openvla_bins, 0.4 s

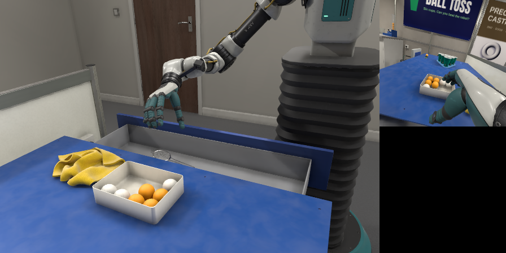R -54 -9 790, 20 96 -22, -56 -7 -83, 92, tips 15 -7 124, 21 99 126, 4 101 125, -12 101 122, -28 101 104. Camera 578, -4 -92 -40

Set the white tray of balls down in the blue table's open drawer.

118 146 110 147 108 137 144 128 140 128 128 115 128 128 116 128 128 116 128 128 117 130
